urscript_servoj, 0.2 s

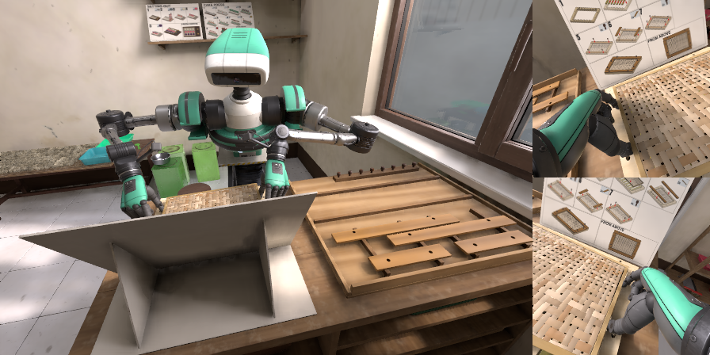R joints 71 90 -53 123 86 -48 36, 520 -268 39, -3 34 -94, 100 10 0, 49, tips 14 3 124, 14 90 125, 6 44 73, -9 40 64, -21 40 58. L joints 88 49 -71 134 46 -81 93, 492 41 40, 4 -34 -94, -99 -11 0, 49, tips 14 -3 124, 14 -91 125, 6 -43 72, -10 -41 65, -21 -39 58. Torso joints 107. Base. Camera 1102 19 476, -87 5 -49, 9 100 -4
servoj([1.2385, 1.5623, -0.9329, 2.1435, 1.5013, -0.8328, 0.6198]) # right
rq_move(125) # right
set_thumb([0.014, 0.003, 0.124]) # right
set_index([0.014, 0.090, 0.125]) # right
set_middle([0.006, 0.044, 0.073]) # right
set_ring([-0.009, 0.040, 0.064]) # right
set_little([-0.021, 0.040, 0.058]) # right
servoj([1.5373, 0.8629, -1.2435, 2.3331, 0.7967, -1.4203, 1.6303]) # left
rq_move(125) # left
set_thumb([0.014, -0.003, 0.124]) # left
set_index([0.014, -0.091, 0.125]) # left
set_middle([0.006, -0.043, 0.072]) # left
set_ring([-0.010, -0.041, 0.065]) # left
set_little([-0.021, -0.039, 0.058]) # left
set_torso([0.107])
set_base([0.000, 0.000, 0.0000])

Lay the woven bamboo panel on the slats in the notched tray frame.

servoj([1.2383, 1.5591, -0.9325, 2.1399, 1.5048, -0.8338, 0.6141]) # right
rq_move(124) # right
set_thumb([0.015, 0.003, 0.124]) # right
set_index([0.015, 0.090, 0.125]) # right
set_middle([0.006, 0.044, 0.072]) # right
servoj([1.5347, 0.8715, -1.2422, 2.3386, 0.7983, -1.4160, 1.6261]) # left
set_thumb([0.015, -0.004, 0.124]) # left
set_index([0.015, -0.091, 0.125]) # left
